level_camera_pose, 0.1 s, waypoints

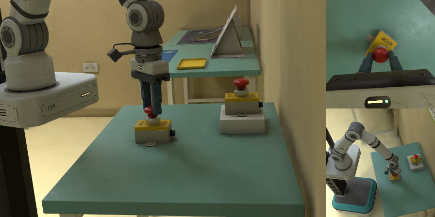R -47 299 1067, 0 100 0, -51 0 86, 38. Camera 382, -2 27 96, 100 7 0
R488575517500600500449500586038

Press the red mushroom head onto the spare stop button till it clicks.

R488575517500600500449500586054
